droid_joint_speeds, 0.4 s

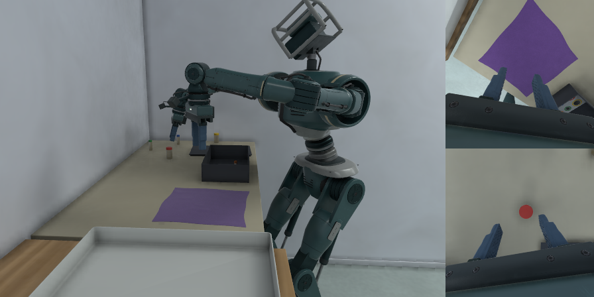R joints 112 77 -120 98 -96 68 -144, 475 -459 932, 27 -6 -96, -24 -97 0, 64. L joints 98 26 -86 70 -86 100 -136, 560 159 1045, 0 0 -100, 0 -100 0, 45. Torso joints 380. Base. Camera 895 1083 1284, -39 -88 -25, -91 41 0

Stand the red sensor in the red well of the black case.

[-0.08, -0.06, -0.15, -0.18, 0.03, -0.26, -0.15, 0.41, 0.00, 0.00, 0.00, 0.00, 0.00, 0.00, 0.00, 0.59, 0.000, 0.000, 0.000, 0.000]
